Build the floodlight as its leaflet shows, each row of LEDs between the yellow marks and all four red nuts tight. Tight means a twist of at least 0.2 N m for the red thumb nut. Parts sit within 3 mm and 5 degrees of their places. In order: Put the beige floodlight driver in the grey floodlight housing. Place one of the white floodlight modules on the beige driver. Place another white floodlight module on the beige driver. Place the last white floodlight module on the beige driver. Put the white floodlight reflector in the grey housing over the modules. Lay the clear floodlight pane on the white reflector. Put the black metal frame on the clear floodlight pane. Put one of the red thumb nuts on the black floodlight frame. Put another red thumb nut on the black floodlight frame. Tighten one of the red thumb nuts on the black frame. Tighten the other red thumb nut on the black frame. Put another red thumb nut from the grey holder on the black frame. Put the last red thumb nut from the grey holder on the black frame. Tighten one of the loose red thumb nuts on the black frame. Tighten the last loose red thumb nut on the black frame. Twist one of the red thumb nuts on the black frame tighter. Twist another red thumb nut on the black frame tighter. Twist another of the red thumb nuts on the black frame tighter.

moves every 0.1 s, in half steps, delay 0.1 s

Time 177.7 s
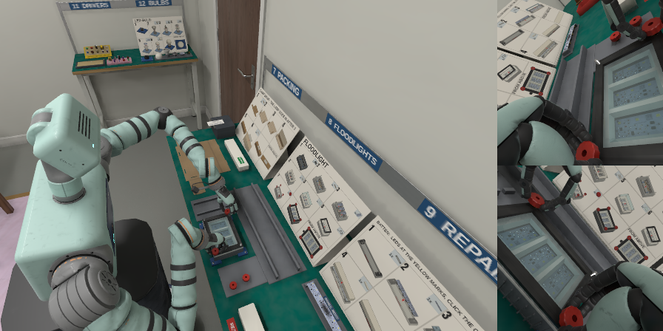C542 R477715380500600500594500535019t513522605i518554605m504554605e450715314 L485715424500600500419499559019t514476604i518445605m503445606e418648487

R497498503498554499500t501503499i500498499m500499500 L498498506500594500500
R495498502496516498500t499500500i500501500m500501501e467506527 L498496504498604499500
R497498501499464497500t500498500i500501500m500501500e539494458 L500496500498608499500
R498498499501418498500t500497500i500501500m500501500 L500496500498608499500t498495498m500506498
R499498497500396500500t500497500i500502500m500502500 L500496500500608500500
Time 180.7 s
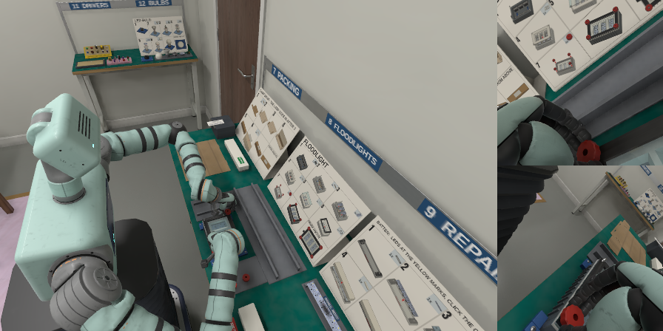C542 R477715380500600499475501597019t513524604i518555605m503555604e474694289 L486715424500600499423500436022t512478604i518443605m503443606e432658474

R497496503501606498500 L496498500500592500500t501491498
R496496505500608500500e469542533 L496496500500606500500i500506499m500504499
R498498504500608500500 L496498500500608500500
R499498502499604497500e455558581 L495498502500606500500t499493498
R499496502499602497500 L495498502498604499500
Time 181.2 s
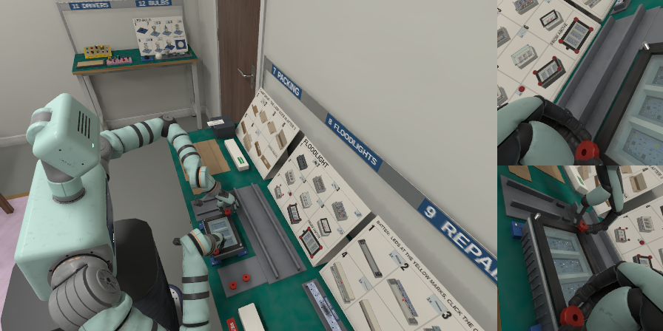C542 R477715380498600500571501571019t513523604i518555605m503555604e464706300 L485715423499600501402499519019t514476604i518445605m503444605e418654486

R498496504499596497500 L497498503497598501500m500505499
R500496504497590497500t502510498m500499500 L498496504498592499500
R497496501496560498500t501505499i500497499e388530596 L500496504498594499500
R496498500496518498500t501500500i500501500m500501500 L499498502497602501500
R497498501497468497500t501499500i500501500e534494464 L500498500497608501500
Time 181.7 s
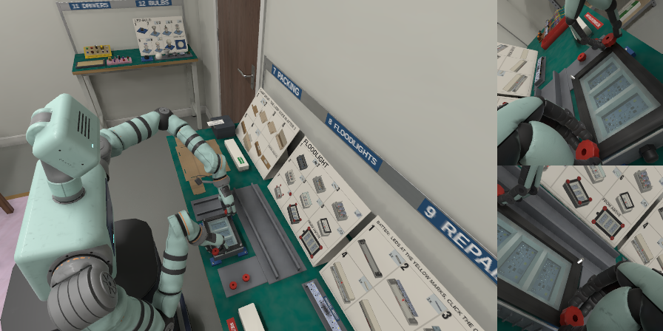C542 R477715380498600501600501505020t512523604i518555605m503556604e438719324 L485715424500600501457499590018t514475603i518445605m503444606e421653485

R499498502499420497500t501498500i500502500m500502500 L500496500498610499500
R499498497498396499500t500498500i500503500m500502500 L501496498500610500500
R498498495499392502500t500497500i500504500m500503500 L501496498502608501500
R496496494501392503500t499497500m500501500e576430402 L498496499502608501500
R497494497502390501500 L498496499500608500500t498494499
